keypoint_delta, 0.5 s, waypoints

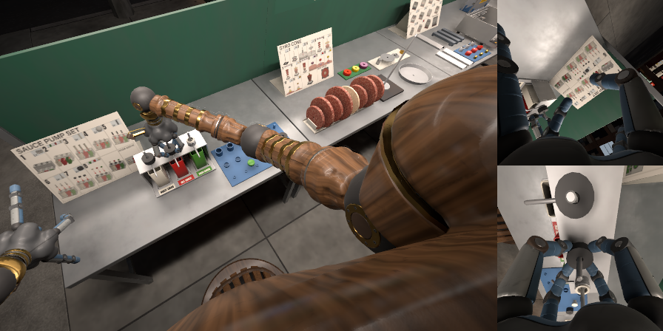R -351 787 564, 0 100 0, 31 0 95, 45, tips 0 -34 179, 33 1 178, -2 30 178, -32 1 178. L -638 691 192, -38 66 65, -86 0 -50, 57, tips 0 39 179, 146 0 158, 0 -38 179, -145 0 158. Base. Camera 1773, 0 86 52, 100 0 0

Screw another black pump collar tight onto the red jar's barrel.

R499501499499500496502499505t500498500i502500500m500502500r498499500 L500500500496500498504500502t500500500i500500500m500500500r499500500 B500500500
